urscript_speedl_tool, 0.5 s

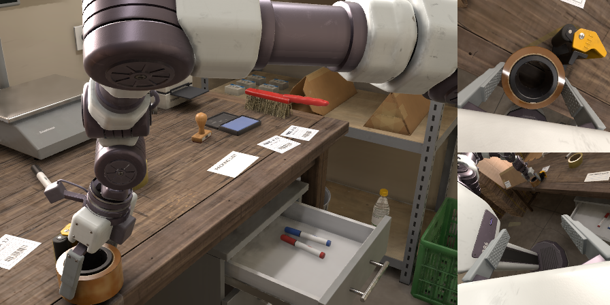R 496 215 871, -82 48 -31, -20 28 94, 104. L -226 518 673, -33 94 12, 35 0 93, 104. Camera 827, 0 42 91, 100 0 0

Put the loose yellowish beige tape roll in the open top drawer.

speedl(in_tool([0.000, 0.000, -0.001, 0.00, 0.00, 0.00]), a=5) # right
rq_move(0) # right
speedl(in_tool([0.002, 0.002, -0.089, 0.00, 0.00, 0.00]), a=5) # left
rq_move(0) # left
